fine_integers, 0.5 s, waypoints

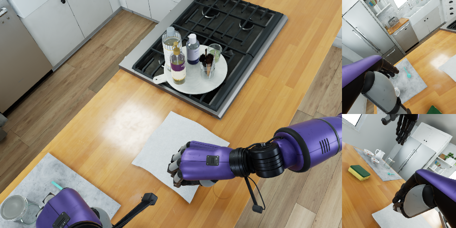R 824 -134 78, 37 19 -91, 81 42 41, 0, tips 25 73 217, 37 92 220, 7 90 219, -22 92 213, -48 95 191. L 907 142 311, 0 0 -100, -100 0 0, 168, tips 26 18 216, 37 -182 218, 7 -183 219, -22 -184 213, -49 -181 180. Camera 615 90 1060, 35 -38 -85, -82 -57 -9
82417,-13383,7756,14961,24543,5317,0,2469,7268,21698,3749,9215,21993,685,9034,21904,-2172,9226,21305,-4835,9535,19148,90651,14200,31150,22215,-22205,-25,16800,2625,1845,21621,3688,-18234,21832,702,-18292,21926,-2195,-18402,21273,-4912,-18073,18003

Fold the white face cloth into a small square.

83258,-13437,7908,15774,24285,5027,1832,2580,5527,21777,3730,10747,22117,685,10572,21900,-2171,10967,21302,-4832,10729,19147,90652,14194,31185,22217,-22213,-13,16800,2624,1845,21621,3688,-18234,21832,702,-18292,21926,-2195,-18402,21273,-4913,-18073,18003
